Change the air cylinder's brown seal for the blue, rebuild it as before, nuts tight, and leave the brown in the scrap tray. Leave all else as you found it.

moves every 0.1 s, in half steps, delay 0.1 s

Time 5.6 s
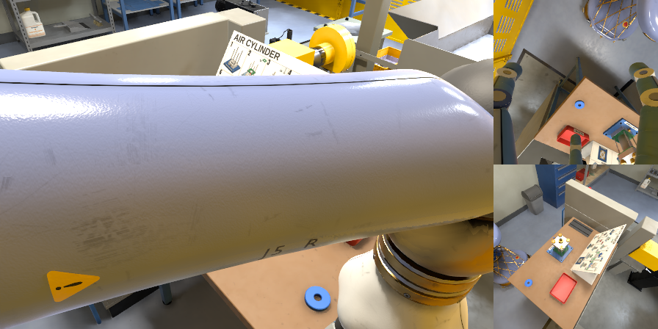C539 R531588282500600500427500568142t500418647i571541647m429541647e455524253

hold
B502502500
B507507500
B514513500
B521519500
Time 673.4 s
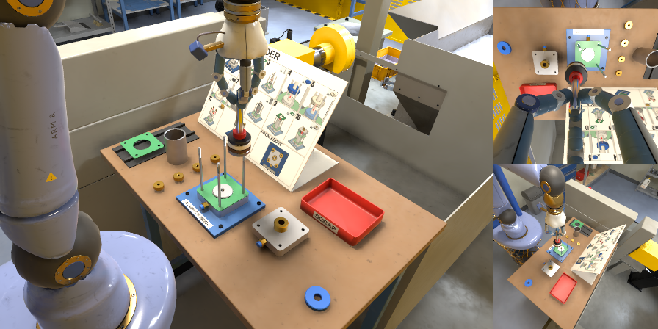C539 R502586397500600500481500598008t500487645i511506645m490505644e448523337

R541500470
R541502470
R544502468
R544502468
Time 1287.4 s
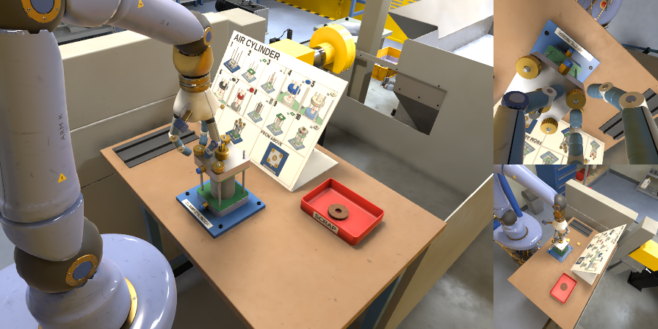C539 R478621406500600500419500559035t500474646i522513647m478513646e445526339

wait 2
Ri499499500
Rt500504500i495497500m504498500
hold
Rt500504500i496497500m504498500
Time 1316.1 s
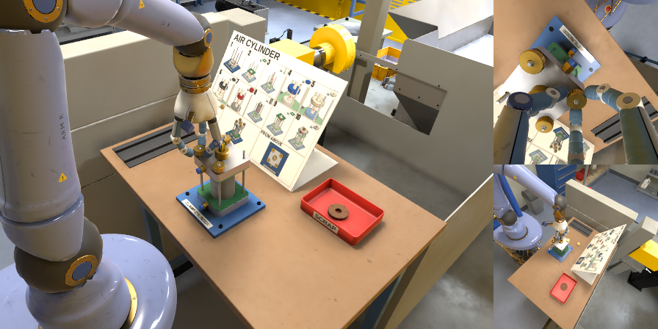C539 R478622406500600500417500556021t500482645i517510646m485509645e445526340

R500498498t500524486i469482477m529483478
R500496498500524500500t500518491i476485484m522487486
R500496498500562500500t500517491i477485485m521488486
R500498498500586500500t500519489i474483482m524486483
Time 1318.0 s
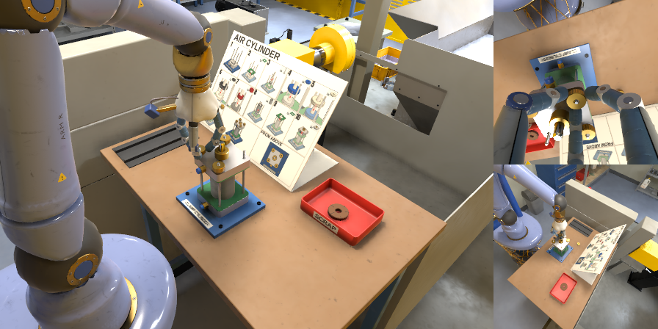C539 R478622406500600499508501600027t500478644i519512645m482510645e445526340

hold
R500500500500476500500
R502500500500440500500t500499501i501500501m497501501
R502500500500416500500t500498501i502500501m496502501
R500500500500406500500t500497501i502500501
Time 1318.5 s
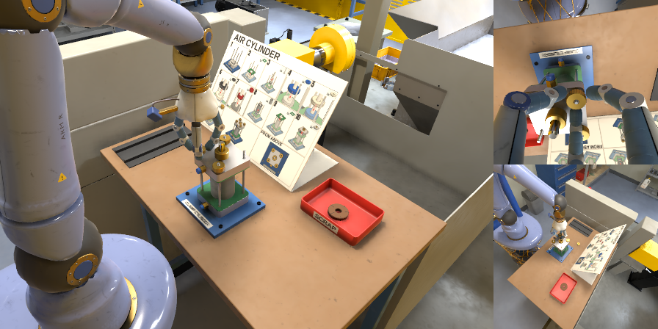C539 R478622406500600500478501598030t500477645i520513646m481511645e445526340

R498500500500406500500
R498498500500410500500m499501501
R500498500500436500500
R500498500500472500500i501500500
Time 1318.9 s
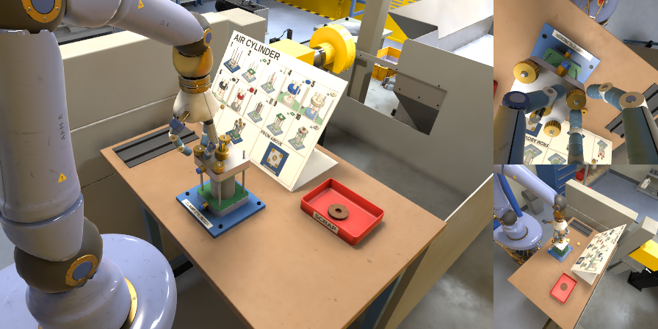C539 R478622406500600500421500562034t500475646i521513646m478513646e445526339

hold
R500500500
R500500500500500500500m501499500
Rt500504501i496498501m504497500
Rm504497500
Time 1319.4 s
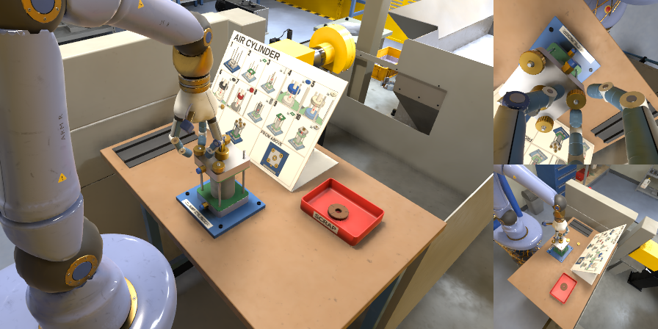C539 R478622406500600500417500556033t500476646i522512646m479512647e445526339

Rt500505500i496498500m505497500
Rt500505498i493496497m507496497
Rt500515493i481489490m519489490
Rt500515493i482490490m519489489
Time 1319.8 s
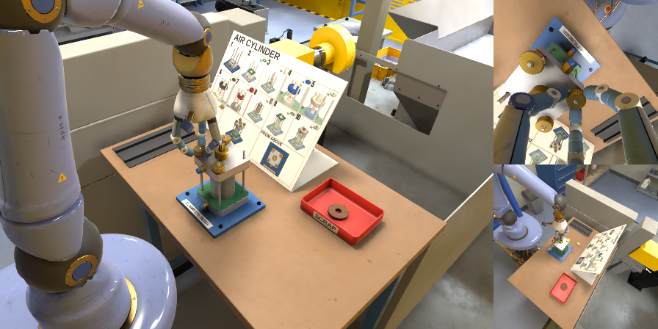C539 R478622406500600500418500557022t500481646i516509646m484509646e445526339

R500498500500524500500t500511495i487492493m515492492
R502498500500562500500
R502498500500586500500t500510496i487494494m513491493
R502498500500594500500i486494493m513490492
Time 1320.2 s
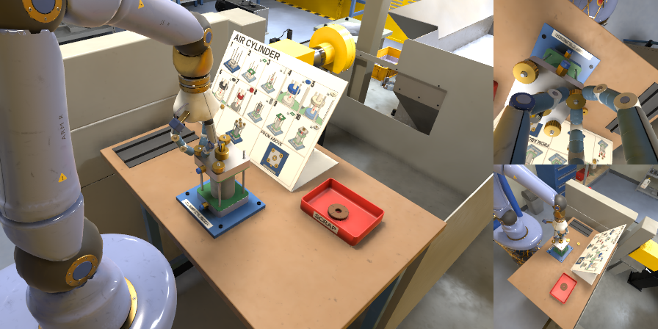C539 R478622406500600500446500584021t500482646i517508646m485510646e445526340

R502498500500592500500t500512494i484493491m515489491
R500500500500590500500t500513494i482492491m516488491
R500500500500566500500
R500498500500528500500i483493491m515488491
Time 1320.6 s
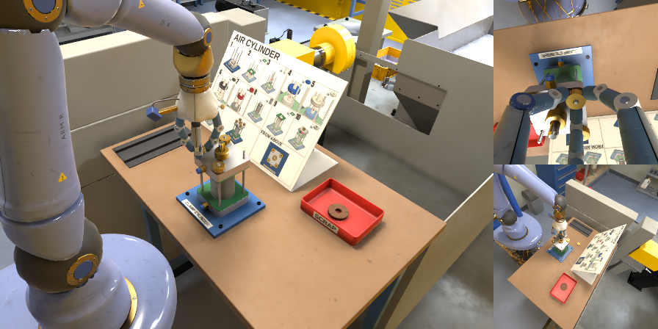C539 R478622406500600499505501600021t500482646i516508646m485510646e445526340

Rt500510496i486495494m512490493
Rt500508497i490497496m509492495
Rt500507497i491497496m508493495
Rt500504498i495498498m504497498
Rt500501500i500499500m501500500
Rt500499500i501500500m500501500
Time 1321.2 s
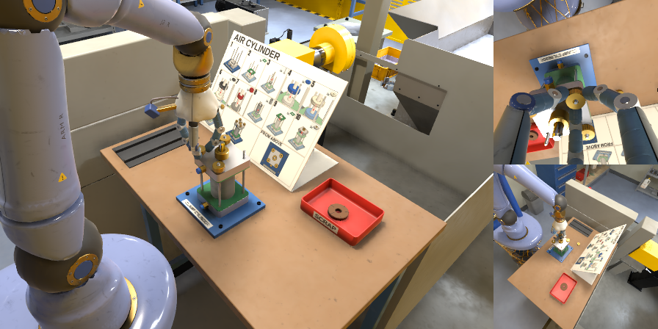C539 R478622406500600499508501600025t500479647i518510646m483510647e445526340

Rt500499500i501501500m499501500
Rt500498499i501501499m498501499
Rt500497499i502502499m497501499
Rt500495500i504503500m496502500
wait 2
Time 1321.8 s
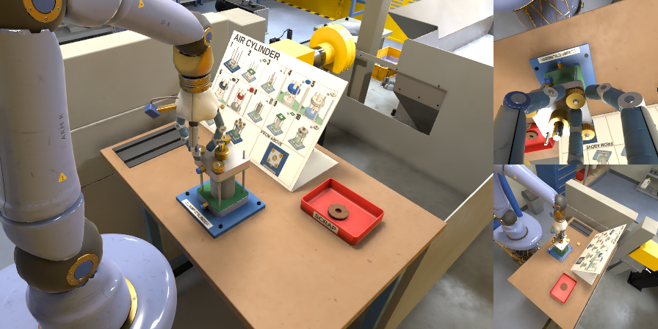C539 R478622406500600499508501600033t500475646i521512646m479512646e445526340

hold
R500500500500478500500m499501500
R500500500500440500500
R500500500500414500500
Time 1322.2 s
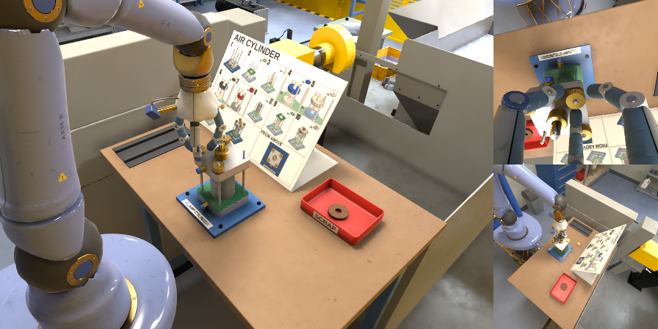C539 R478622406500600499486501599035t500474646i522513646m478513646e445526340

R500500500500406500500
R500500500500406500500
R500500500500410500500
R500498498500436500500
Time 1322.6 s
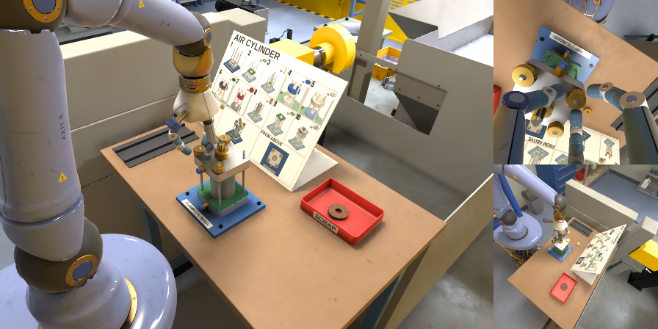C539 R478622406500600500425500567035t500474646i522513646m478513646e445526340

R500498498500472500500
R498500500
R500500502500500500500
R500500500
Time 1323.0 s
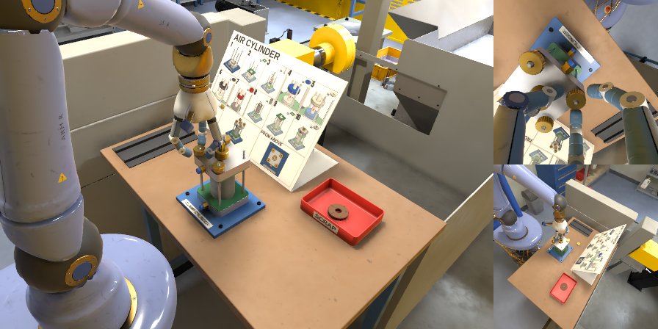C539 R478622406500600500418500557035t500474646i522513646m478513646e445526340

Rt500504500i497498500m503498500
hold
Rt500504500i497498500m503498500
Rt500504500i497498500m504498500
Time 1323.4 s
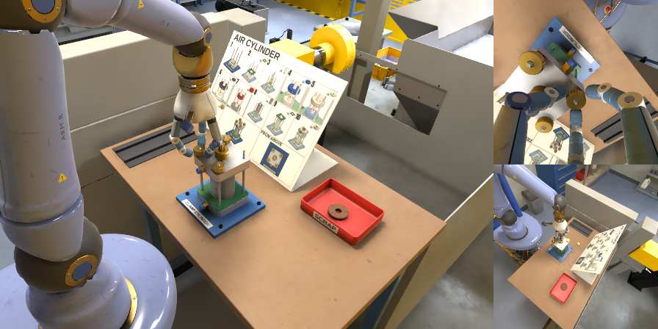C539 R478622406500600500418500557029t500478646i519511646m480512646e445526339

Rt500504499i494497498m506496498
Rt500517492i479488488m521487488
Rt500503499i496498498m504497498
Rt500512495i485492492m515492492
Rt500520489i475486483m526486483
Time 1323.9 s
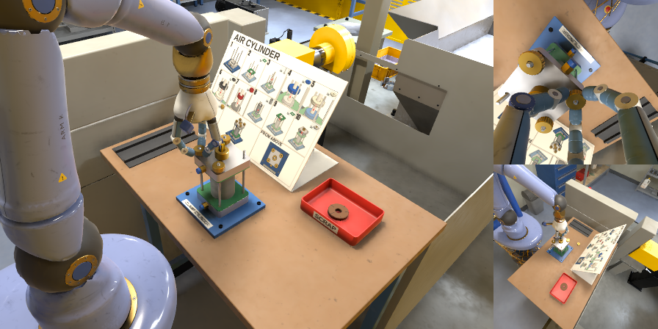C539 R478622406500600500418500557021t500482646i516509645m484509645e445526339

Rt500523487i472485480m529484480
R500498500500524500500t500521488i473486482m527485481
R498498500500560500500t500519490i475487484m525486483
R498498500500584500500m524486484
R500498500500594500500t500518490i475488485m524487484
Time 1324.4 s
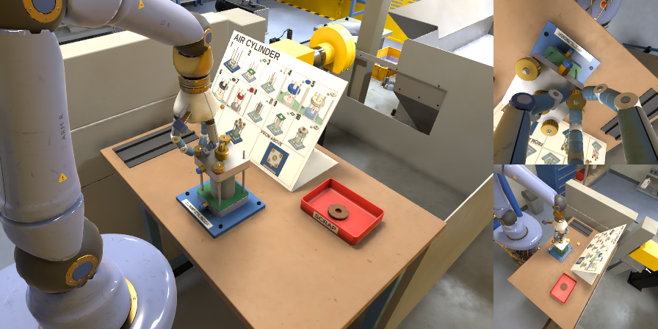C539 R478622406500600500438500579020t500483645i516508645m484509645e445526340

R500498500500594500500i476488485
R500498500500590500500
R500498502500566500500t500517491i476489485m523487485
R500498502500528500500
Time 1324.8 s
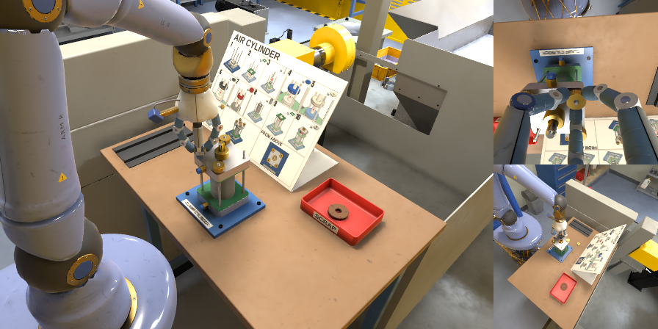C539 R478622406500600499502501600020t500483645i517508645m485509645e445526340

hold
R500498500502500500500
hold
Ri477490486m522488486
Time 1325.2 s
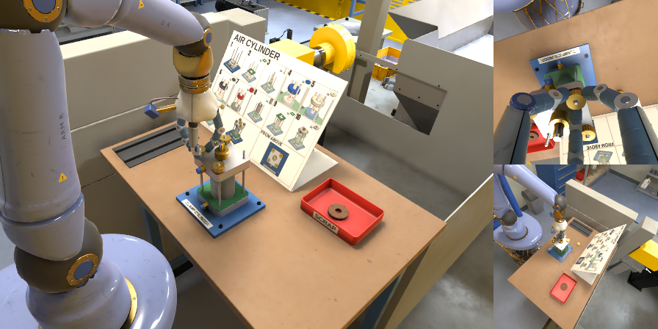C539 R478622406500600500508500600020t500483645i516508645m484509645e445526339

Rt500508497i488495495m511494495
Rt500499500i500499500m501500500
Ri501500500m499500500
Rt500499499i501501499m499501499
Rt500499499i501501499m499501499
Rt500497500i502502500m498502500
Rt500497500
Rm498501500
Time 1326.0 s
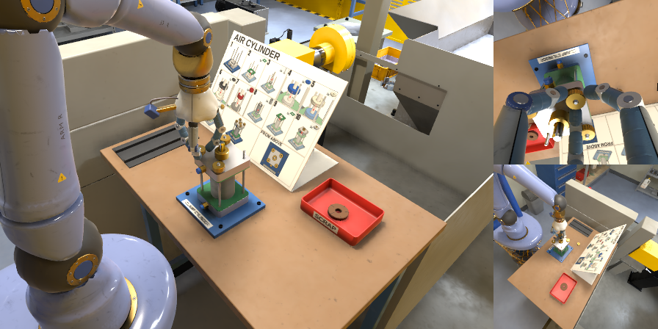C539 R478622406500600500508500600028t500478645i520510645m481511646e445526339

R500500500500476500500t500498501i502502501m497501501
R500500500500438500500t500498501
R500500500500414500500t500498501i502502501m498501501
R500500500500406500500
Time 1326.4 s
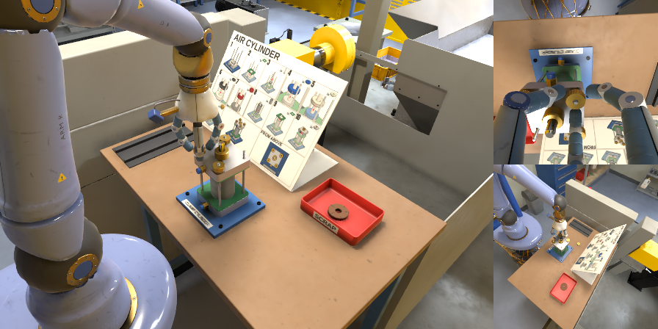C539 R478622406500600500469500595033t500475646i521512646m478512646e445526339

R500500500500406500500t500499500m499501500
R500498500500410500500t500499500
R500498500500436500500
R500498500500472498500
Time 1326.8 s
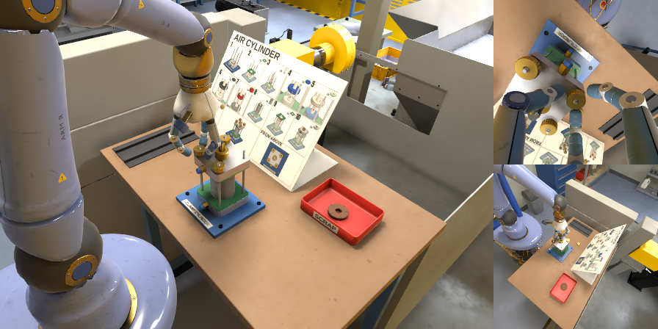C539 R478622406500600500419500559035t500474646i522513646m478513647e445526339

R500500500
R500500500500500500500
hold
hold
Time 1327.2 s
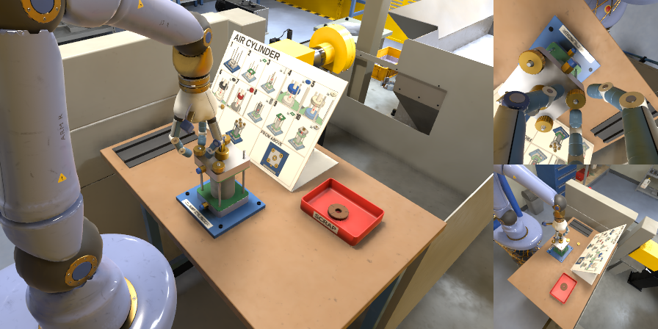C539 R478622406500600500417500556035t500474646i522513646m478513647e445526339

Rt500505500i496498500m504498500
hold
Rt500505500i496498500m504498500
Rt500501500i499499500m501499500
Rt500511495i486492493m514492493
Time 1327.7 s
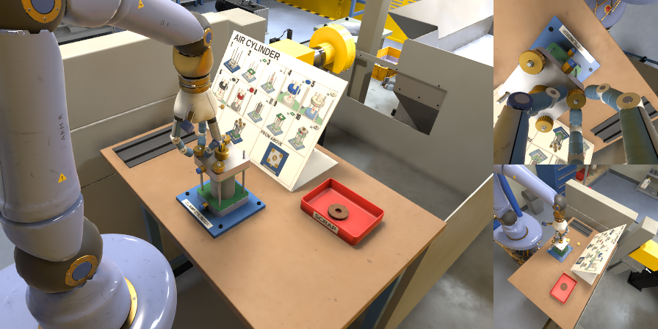C539 R478622406500600500417500556027t500479647i518511647m481511647e445526339

Rt500521489i474485483m526485483
Rt500523488i472484481m527484482
Rt500517492i478487487m520488488
R500498498500524500500i479487487m519489489
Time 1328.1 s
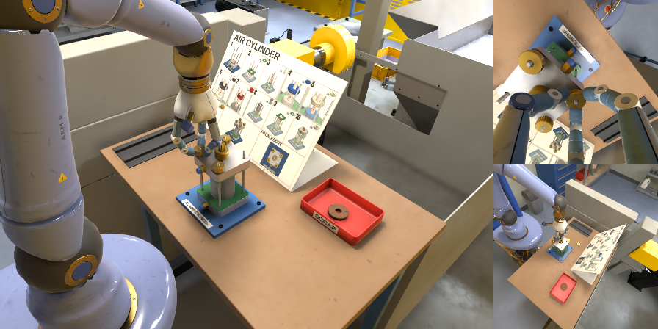C539 R478622406500600500417500556020t500482645i516510645m485509645e445526339

R500498498500562500500t500515493i480487488m518490490
R500498500500586500500i481488489m517490490
R500498500500594500500i481487488m518489489
R500498500500594500500t500517492i479487487m519489488
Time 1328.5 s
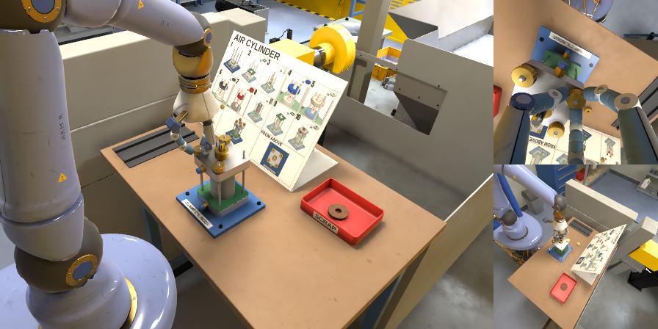C539 R478622406500600500453500589020t500482646i516510646m485509645e445526340

R500498500500590500500t500518491i477486486m521488487
R500500500500564500500t500518490i477486485
R500500500500528500500t500518491i478486486
Rt500517491i479487486m519489488
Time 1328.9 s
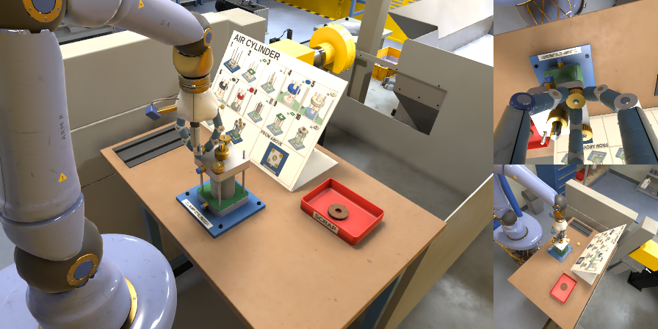C539 R478622406500600500507500600020t500482646i516509646m485509645e445526340

Rt500516492i479487487
Rt500515492i481487488m517490489
Rt500508497i490494495m509495496
Rt500499500i499500500m501500500
Ri501501500m499501500
Rt500499500i501501500m499501500
Rt500499500i501501500m499501500
Rt500497500i502501500m498501500
Rt500497499i503501499m497502499
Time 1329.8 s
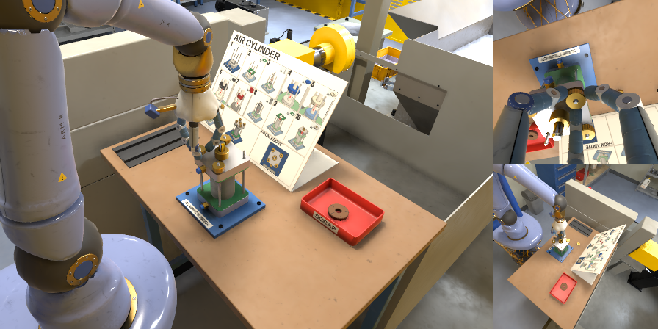C539 R478622406500600500507500600026t500478646i518511646m483510646e445526340

Ri502501500m497501500
Rt500498500i502501500m497502500
Rt500498501i502501501m497501501
R500498500500478500500m498501501
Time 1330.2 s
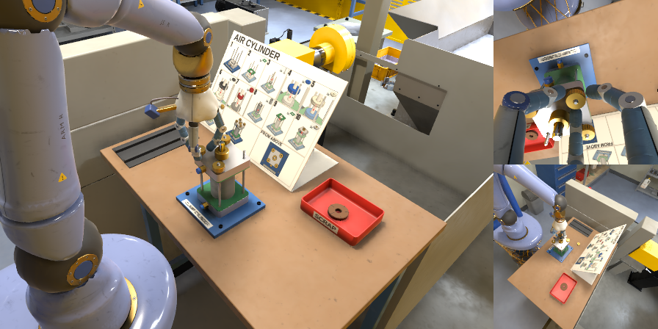C539 R478622406500600500507500600032t500476646i521512646m479512645e445526340

R500498500500440500500
R500500500500414500500
R500500500500406500500t500499500
R498500500500406500500m499500500
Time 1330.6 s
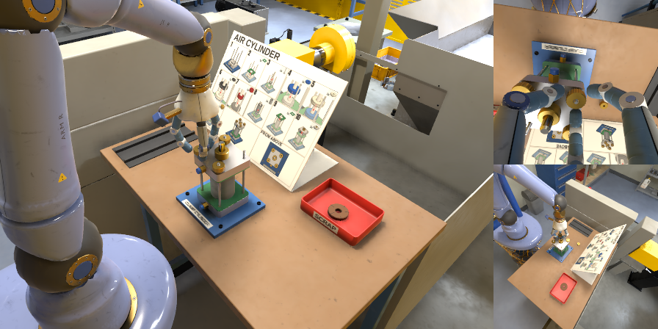C539 R478622406500600500452500588035t500475646i522513646m478513646e445526340

R500500498500410500500
R500500498500436500500
R500500500500472500500
hold
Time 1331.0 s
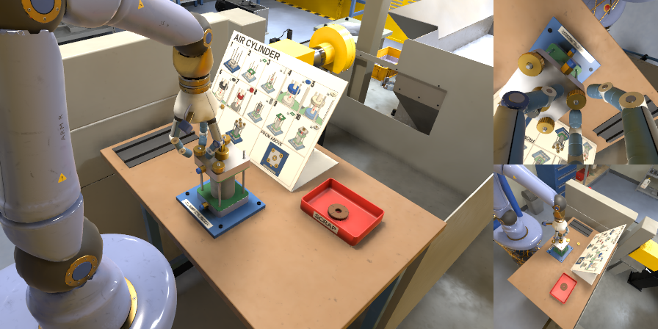C539 R478622406500600500418500557035t500474646i522513646m477513646e445526339

hold
R500500500500500500500t500503500i497499500m502499500
Rt500504500i496498500m504498500
Rt500504500
Rt500504500i497498500m504498500
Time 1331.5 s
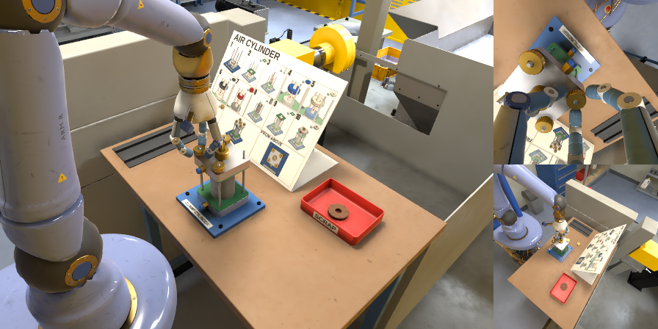C539 R478622406500600500417500556029t500477646i519511646m480511646e445526339

Rt500504499i495497498m505497498
Rt500516493i479488488m520488489
Rt500522488i472483480m528484481
Ri473484482
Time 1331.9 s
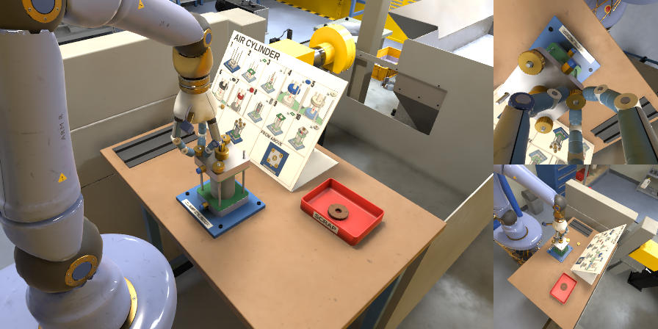C539 R478622406500600500418500557020t500482645i515509645m484509645e445526339

R500498500500508500500m525486483
R502498500500542500500i475486483
R502496498500576500500
R500496498500590500500t500520489i473486481m525484482
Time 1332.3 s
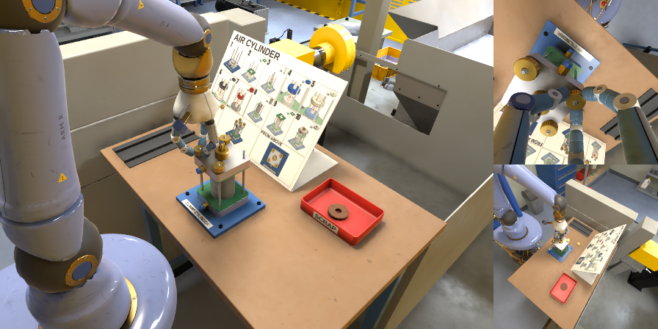C539 R478622406500600500438500579020t500482645i515509645m485510645e445526339

R500498500500594500500
R500498500500592500500
R502496498500582500500
R502496498500548500500
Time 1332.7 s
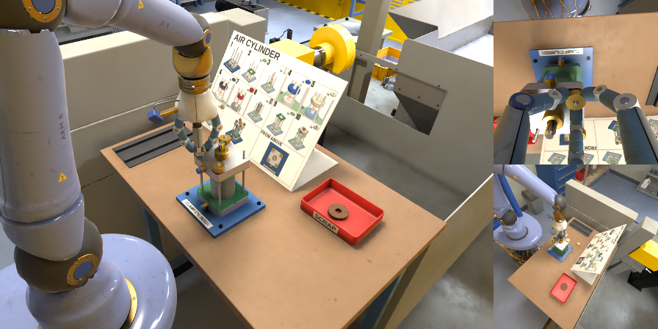C539 R478622406500600500501500600020t500482645i515509645m485510645e445526340

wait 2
R502498498500500500500t500519490i474486483m523484483
Rt500510495i487493493m512492493
Rt500499500i499500500m501500500
Ri501500500m499501500
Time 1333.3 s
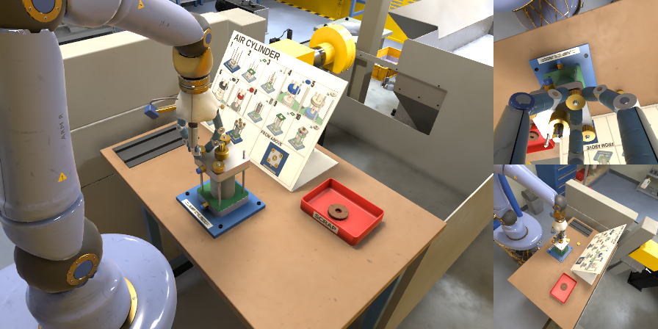C539 R478622406500600500509500600021t500482645i516509646m484510645e445526340

Rt500499500i501500500m499501500
Rt500498500i501500500m499501500
Rt500497500i501501499m498501500
Ri501501499
Rt500499500
hold
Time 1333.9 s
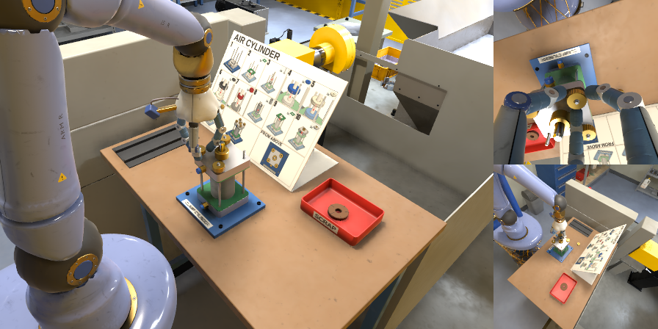C539 R478622406500600500508500600029t500477645i519511645m481512646e445526340

hold
R500498500500476500500t500499500i502501500m498500500
R500498500500438500500t500498501i502501501
R500500500500414500500t500497501i503501501m497501501
R500500500500406500500i502501501
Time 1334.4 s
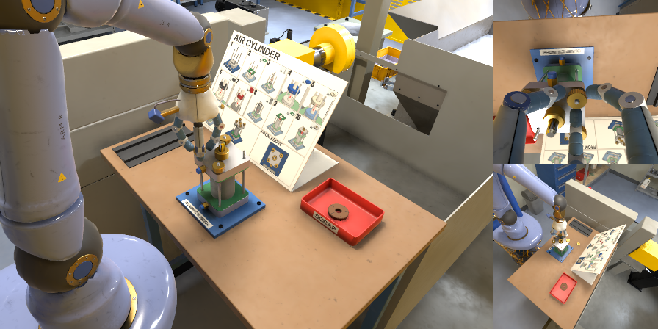C539 R478622406500600500469500595033t500476646i521512646m479512646e445526339

R500500500500406500500
R500500500500410500500
R500500500500436500500
R500498500500472500500
